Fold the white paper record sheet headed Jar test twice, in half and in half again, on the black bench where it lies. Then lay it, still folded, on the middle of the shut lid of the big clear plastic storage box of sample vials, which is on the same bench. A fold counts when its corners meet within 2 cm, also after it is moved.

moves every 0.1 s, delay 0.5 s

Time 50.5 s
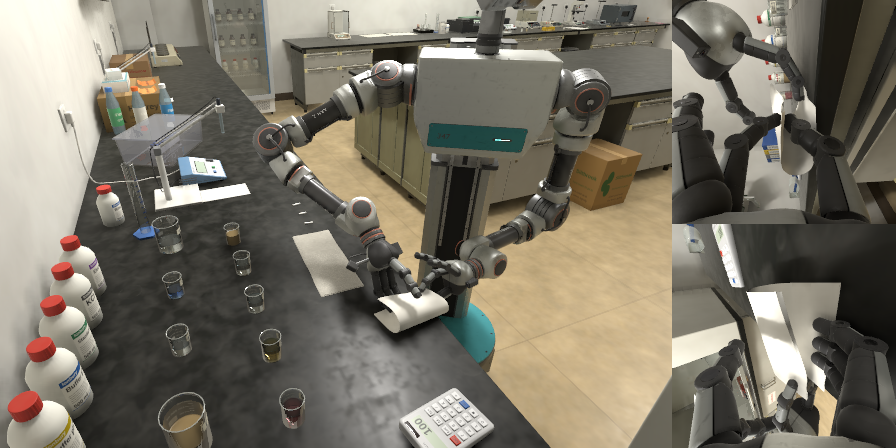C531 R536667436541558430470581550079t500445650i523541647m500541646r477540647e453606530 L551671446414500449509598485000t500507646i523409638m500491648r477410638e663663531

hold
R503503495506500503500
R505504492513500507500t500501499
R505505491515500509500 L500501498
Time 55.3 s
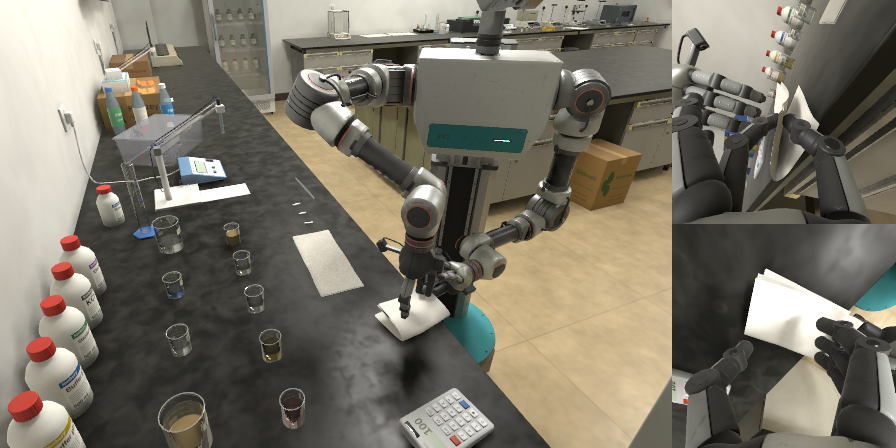C531 R539661425500600501560500580073t500453645i523544647m500544646r477545647e485562478 L550671446414500449485596525000t500507646i523409638m500491648r477410638e663664532

hold
hold
hold
Lt500494497m500509496r500499500
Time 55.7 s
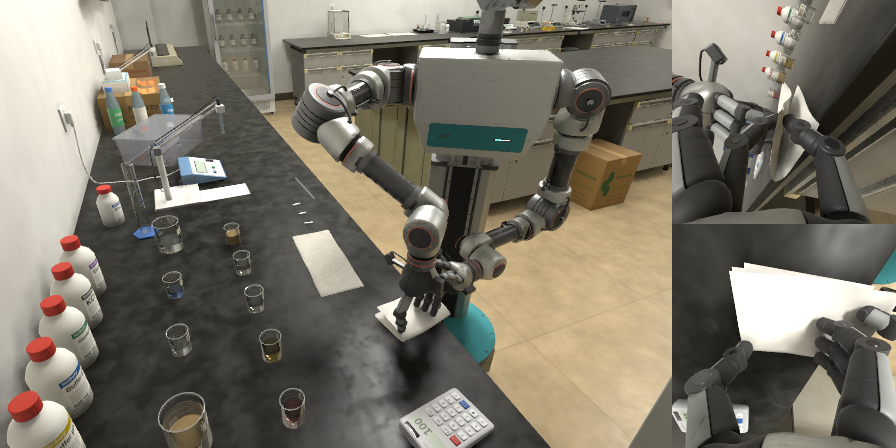C531 R540671423500600500571500570073t500453645i523544647m500544646r477545647e488568475 L550671446414500449485596525000t500507646i523409638m500491648r477410638e663663532

Ri500499500 Lt500500498i500496497m500503497r500495497
Rr500499499 Lt500508498i500491493m500496498r500490493
Lt500511499i500490492m500492499r500490492
Lt500512500m500491500r500492494
Lt500512500i500496497m500494500
Lt500512501i500498498m500498500
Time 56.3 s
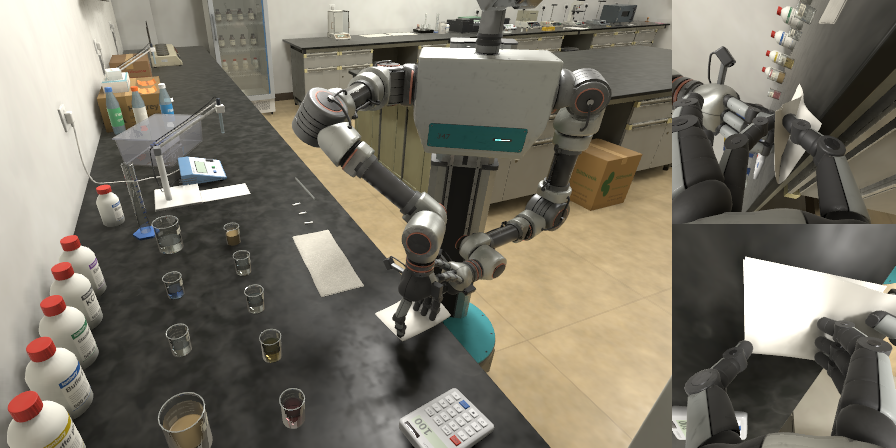C531 R540673424500600500571500571073t500454645i523545647m500544646r477545647e488570475 L550671446414500449485596525000t500507646i523409638m500491648r477408637e663663532

Lt500512501i500498499
R500503499 L501503501t500512502
R500507499r500500501 L505503504t500512502
R499509499r500499501 L511503507t500511503
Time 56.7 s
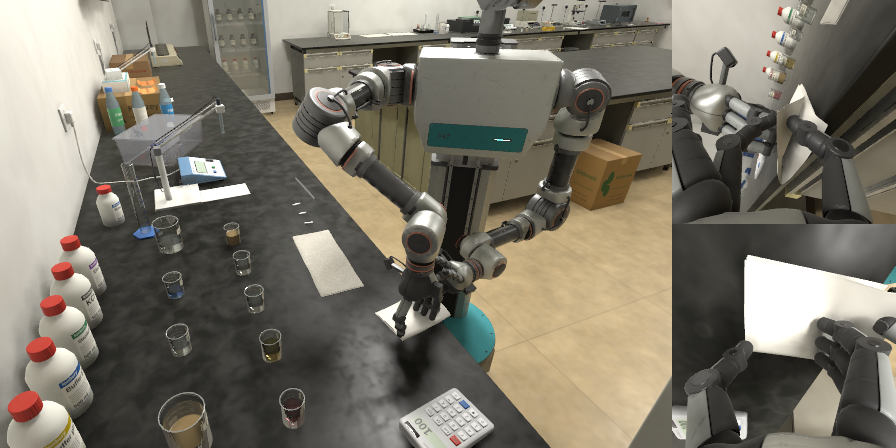C531 R540673424500600500571500571073t500454645i523545647m500544646r477545646e488570475 L550671446414500449485596525012t500513644i523400630m500484647r477398630e664663532

R499508499 L519503511
L524502514
R500506500m500500501r500498501 L527501516t500499501
R496506500500503501500 L523500514t500494500
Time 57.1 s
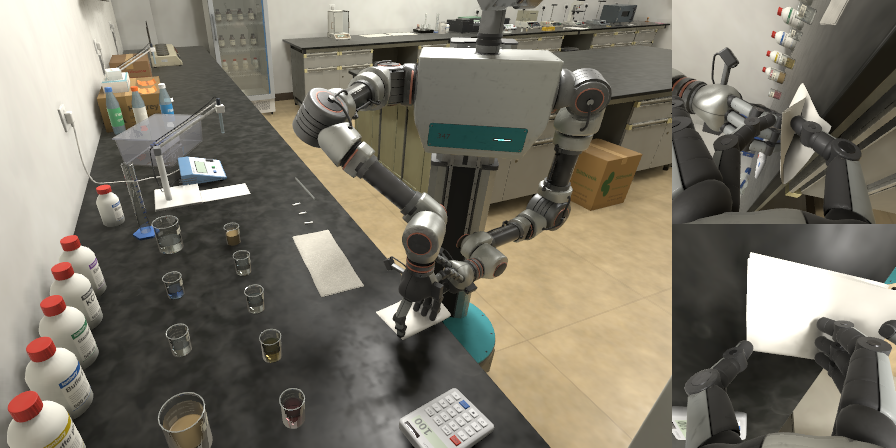C531 R540674424500600500571500571072t500454645i523545647m500544646r477545646e488570475 L551671446414500449485596525018t500518643i523397628m500483647r477397629e664663532

R488505501500510502500r500498501 L512500507t500493499
R480506502499515502500i500498501r500497501 Lt500494499
R476506502499516501500r500496501
R478506501500514502500e491498506
